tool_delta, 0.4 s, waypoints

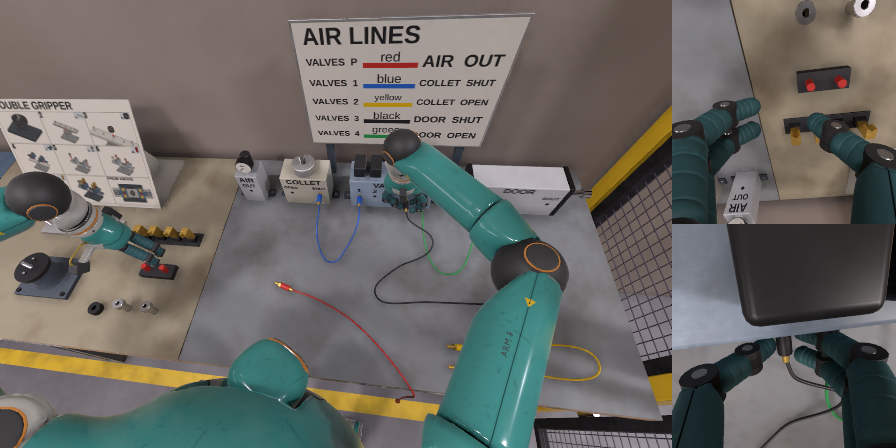R 121 677 469, 14 98 12, 98 -12 -16, 14, tips 0 -15 145, 12 16 146, -12 16 147. L -457 571 302, 2 100 9, -96 0 29, 40, tips 0 29 145, 12 -28 147, -12 -28 146. Base. Camera 732, -7 85 53, 100 8 0

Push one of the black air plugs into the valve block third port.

R500500502496508499502t500498501i500501500m500501500 L500500500501501500499t500500500i500499500m500500500 B500500500
